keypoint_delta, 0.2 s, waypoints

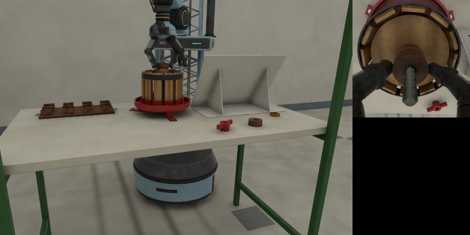R -57 98 1214, 1 100 1, 94 -2 35, 52, tips 0 -40 176, 30 95 176, 0 35 178, -30 95 176. Base. Camera 1063, 0 28 96, 100 -2 0

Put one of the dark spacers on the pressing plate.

R500495500495500498505500502t500497500i500504498m500503500r500504498 B500500500
